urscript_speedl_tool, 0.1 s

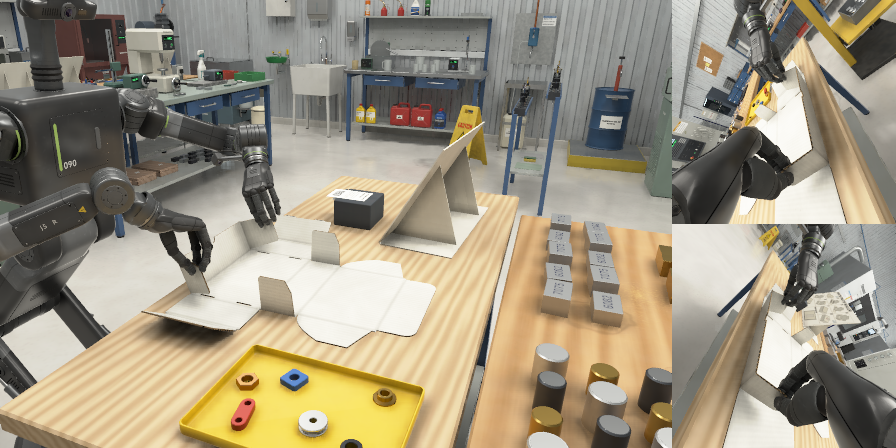R -279 460 948, 28 95 -11, 64 -10 76, 0, tips 15 40 124, 19 52 125, 4 52 125, -13 47 122, -28 49 109. L -176 459 1209, 29 95 -12, 6 11 99, 0, tips 14 -41 124, 21 -53 126, 4 -54 125, -13 -47 122, -28 -49 109. Base. Camera 538, 0 36 93, 100 -1 0

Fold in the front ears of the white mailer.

speedl(in_tool([0.001, 0.040, -0.001, -0.04, 0.04, -0.61]), a=5) # right
rq_move(255) # right
set_thumb([0.000, 0.000, 0.000]) # right
set_index([0.000, 0.000, 0.000]) # right
set_middle([0.000, 0.000, 0.000]) # right
set_ring([0.000, 0.000, 0.000]) # right
set_little([0.000, 0.000, 0.000]) # right
speedl(in_tool([0.003, -0.045, -0.002, 0.04, 0.03, 0.71]), a=5) # left
rq_move(254) # left
set_thumb([0.013, 0.004, 0.004]) # left
set_index([0.000, 0.000, 0.000]) # left
set_middle([0.000, 0.000, 0.000]) # left
set_ring([0.000, 0.000, 0.000]) # left
set_little([0.000, 0.000, 0.000]) # left
set_base([0.000, 0.000, 0.00])
